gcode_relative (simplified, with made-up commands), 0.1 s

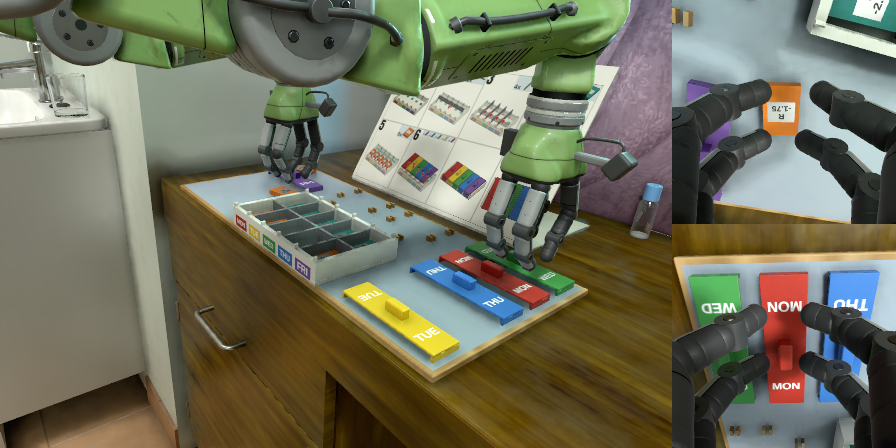R 577 -274 69, 0 0 -100, -100 0 0, 20, tips 18 -18 147, 18 18 147, -18 18 146, -18 -18 146. L 518 155 62, -1 1 -100, -98 -22 1, 23, tips 18 23 146, 18 -16 145, -18 -16 145, -18 16 145. Base. Camera 81 -541 309, 57 73 -39, 80 -60 4

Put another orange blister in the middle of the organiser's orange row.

T1 G91 G1 X0.0 Y0.0 Z0.0 A0.0 B0.0 C0.0 S20.1
T2 G91 G1 X0.5 Y-0.3 Z-2.9 A0.0 B0.0 C0.0 S26.0
T2 M100 (thumb) 0.0 1.5 0.8
T2 M100 (index) 0.0 -6.2 1.8
T2 M100 (middle) 0.0 -5.7 1.8
T2 M100 (ring) 0.0 6.4 1.6
